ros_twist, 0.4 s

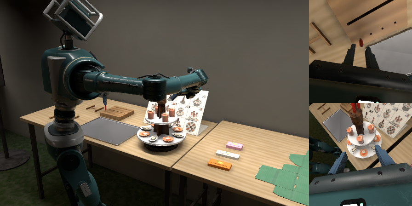R 521 -200 1110, 0 76 -65, 100 0 0, 75. L 350 602 860, 0 -1 -100, -13 -99 1, 27. Base. Camera -198 -1381 1543, 41 85 -32, 90 -44 0

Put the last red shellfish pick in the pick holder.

right_twist: {linear: {x: 0.000, y: 0.000, z: 0.000}, angular: {x: 0.00, y: 0.00, z: 0.00}}
right_gripper: {position: 0.075}
left_twist: {linear: {x: 0.000, y: 0.003, z: -0.043}, angular: {x: 0.00, y: 0.00, z: 0.00}}
left_gripper: {position: 0.027}
cmd_vel: {linear: {x: 0.000, y: 0.000}, angular: {z: 0.000}}
